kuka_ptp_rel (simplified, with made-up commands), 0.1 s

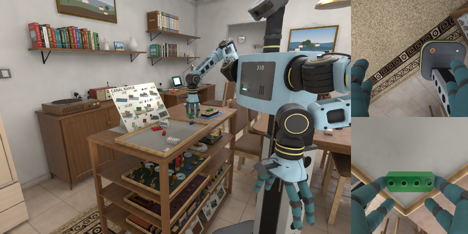R joints 42 132 -74 141 -87 53 -75, 199 -445 92, 0 0 -100, -5 -100 0, 60, tips 19 -37 131, 19 39 131, -19 31 130, -19 -31 131. L joints 71 101 -92 137 -103 73 -52, 282 343 69, 0 0 -100, 0 -100 0, 112, tips 19 66 131, 19 -66 131, -19 -66 131, -19 66 131. Torso joints 738. Base. Camera 663 667 421, -29 -92 -27, -95 31 -2

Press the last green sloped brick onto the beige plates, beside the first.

R: PTP_REL {A1 0.26, A2 0.64, A3 -0.61, A4 -1.15, A5 1.08, A6 -0.18, A7 -1.29}
R: GRIP(44.5)
R: SET_thumb({thumb_x 0.0, thumb_y 1.0, thumb_z 0.0})
R: SET_index({index_x 0.0, index_y -1.9, index_z 0.0})
R: SET_middle({middle_x 0.0, middle_y -1.4, middle_z 0.0})
R: SET_ring({ring_x 0.0, ring_y 1.8, ring_z 0.0})
